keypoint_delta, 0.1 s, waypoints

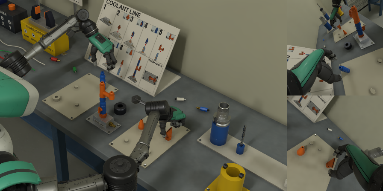R 131 1195 1320, 4 100 5, 58 -7 81, 51, tips 15 14 124, 24 79 125, 6 80 125, -10 41 66, -22 39 60. L -136 1123 1620, 0 100 0, -87 0 50, 52, tips 15 -13 125, 24 -80 125, 6 -80 125, -10 -41 66, -21 -39 60. Camera 1249, 2 62 79, 100 -3 0

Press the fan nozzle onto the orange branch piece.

R500514500498499497503499504t500500500i500500500m500500500r500500500l500500500 L499499500497501501506500498t500499499i500499501m500500500r500500500l500500500
